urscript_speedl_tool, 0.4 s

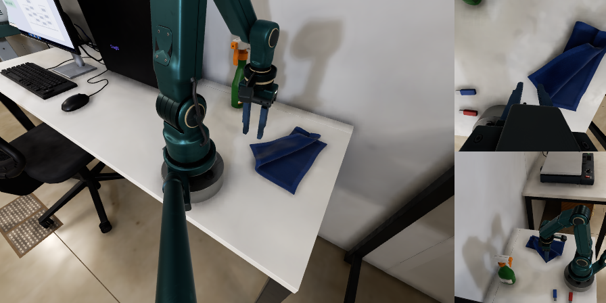R 69 348 418, 0 100 0, 87 0 -50, 30. Camera 408, 0 71 70, 100 0 0

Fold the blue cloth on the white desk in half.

speedl(in_tool([0.008, 0.000, 0.056, 0.00, 0.00, 0.07]), a=5)
rq_move(158)
